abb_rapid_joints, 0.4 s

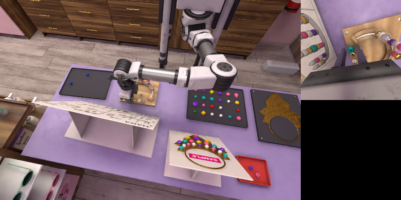R joints -22 100 88 114 80 88 -2, 607 -260 32, 0 0 -100, -100 0 0, 31. Torso joints 596. Base. Camera 975 -77 714, -48 -10 -87, -19 98 -1
MoveAbsJ [-22.3,99.9,87.6,113.7,79.9,87.9,-1.5], vmax, fine, tool0;
g_MoveTo 30.8;
Set_torso [596.1];
Set_base [0.0,0.0,0.0];

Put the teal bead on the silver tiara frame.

MoveAbsJ [-22.2,99.7,88.0,113.6,80.3,87.7,-1.5], vmax, fine, tool0;
g_MoveTo 11.8;
